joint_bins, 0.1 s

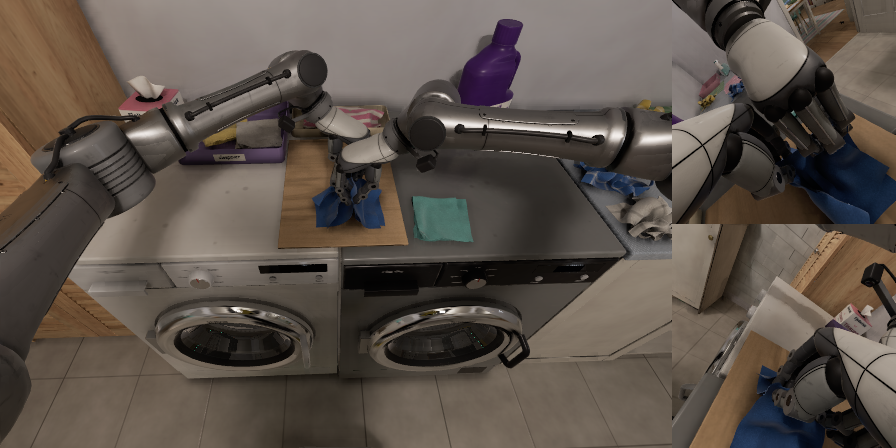R joints 73 51 -74 108 93 -45 -15, 614 -37 81, 1 5 -100, 13 99 5, 0, tips 18 46 132, 24 61 134, 6 63 135, -12 60 132. L joints 73 28 -58 75 101 -68 -46, 692 -32 81, 0 -4 -100, 14 99 -4, 0, tips 18 -46 131, 24 -62 134, 6 -63 134, -11 -60 132. Torso joints 706. Base. Head 0 49. Camera 135 -1 551, 65 0 -76, 0 -100 0

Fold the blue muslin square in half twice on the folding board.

130 128 130 126 134 123 122 0 128 128 128 128 128 128 128 128 128 128 128 128 130 130 126 132 126 130 137 0 128 128 128 128 128 128 128 128 128 128 128 128 128 128 128 128 128 128
